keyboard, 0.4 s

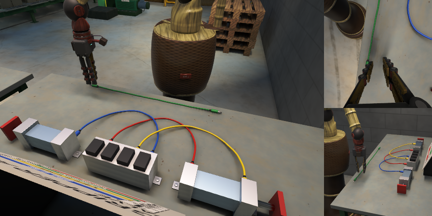R -303 435 746, 0 100 -1, -7 -1 -100, 32. Camera 518, 1 63 78, 100 -2 0

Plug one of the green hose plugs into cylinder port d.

> a6 f25 w37 e12
